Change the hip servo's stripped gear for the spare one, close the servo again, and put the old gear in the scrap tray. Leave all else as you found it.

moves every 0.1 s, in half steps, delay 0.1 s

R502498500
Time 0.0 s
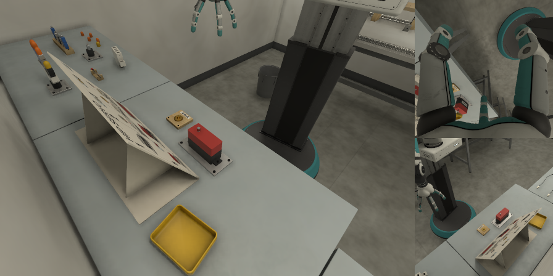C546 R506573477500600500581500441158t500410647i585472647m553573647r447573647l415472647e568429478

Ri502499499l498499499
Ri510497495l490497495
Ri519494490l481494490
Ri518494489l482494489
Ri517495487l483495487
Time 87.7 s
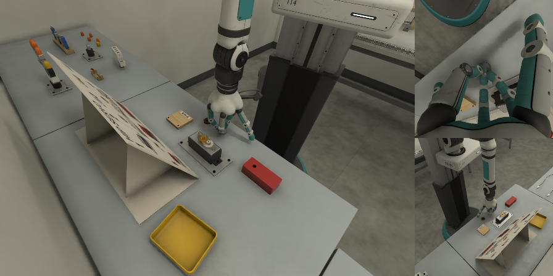C546 R516620377500600500427500431004t500491646i598468641m506509646r494508647l402468641e527457386

R501474504i495502503l505502503
R500468502i495501502l504501502
R500462502500498498500
R500458500i497501501l502501501
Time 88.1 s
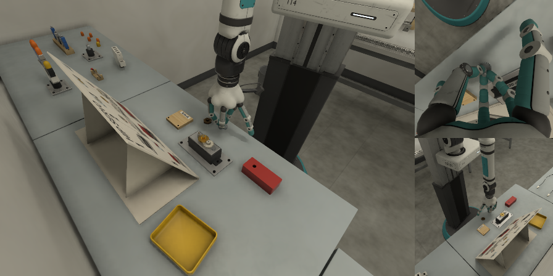C546 R516614378500600500427500431004t500491646i592470644m506509646r494508647l408470644e529452388

R498452498500498500500i498501501l502501501
R497450496
R490448492500498500500
R481448488
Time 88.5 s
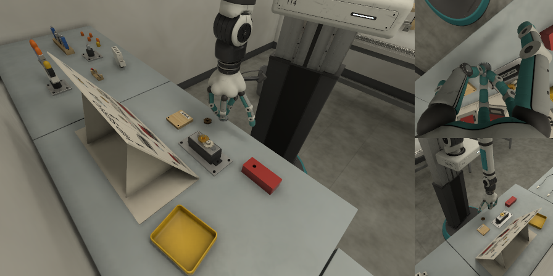C546 R515603377500600500428500430004t500491646i589471645m506509646r494508647l409471645e534443392

R471456479498498500500
R463470467
R457482460500498500500
R457490462500498498500
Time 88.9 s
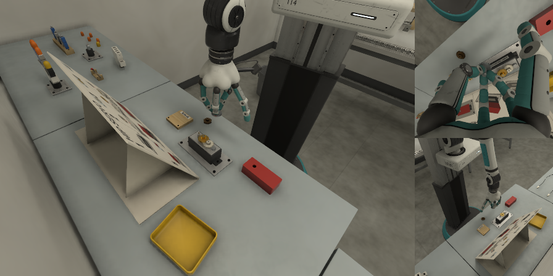C546 R508595370500600499429499429004t500491646i589471645m506509646r494508647l410471645e538438396

R463496467
R466502472498498500500
R470504474
R475508477
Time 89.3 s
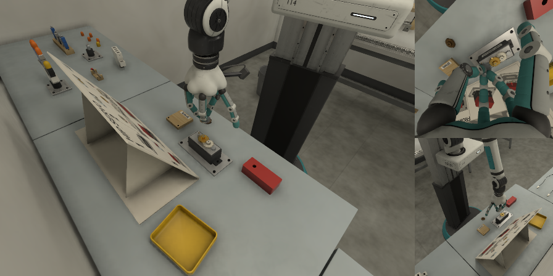C546 R500595363501600499431499428004t500491646i589471645m506509646r494508647l410471645e536441393

R482512483500498500500
R490516492
R496516499
R500514502
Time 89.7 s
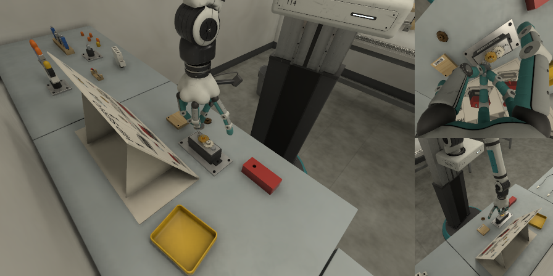C546 R496598359501600499431500427004t500491646i589471645m506509646r494508647l410471645e533445391

R500510502t500519487m490484488l501500500
R500506502
R500504502
R500502502
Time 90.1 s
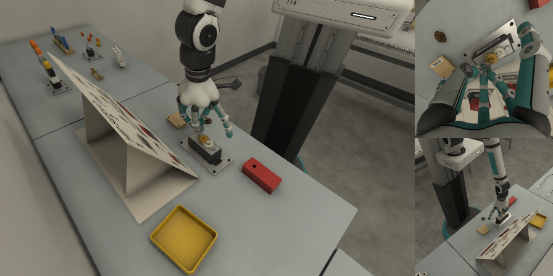C546 R496601360501600499431500427004t500491646i589471645m506509646r494508647l411471645e532447390

hold
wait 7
R502500502500498502500
hold
R500500500502500502500
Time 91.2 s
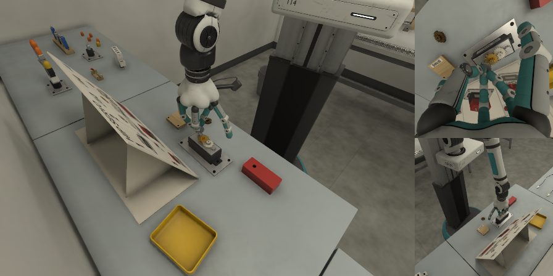C546 R496601360500600499432499427004t500491646i589471645m506509646r494508647l411471645e532448390

R500500500
R500502502502500502500
hold
R500500502
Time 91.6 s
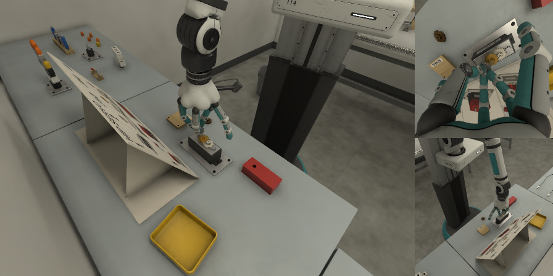C546 R496602359499600501432500427004t500491646i589471645m506509646r494508647l411471645e532448389

R500500502
hold
R498500502
hold
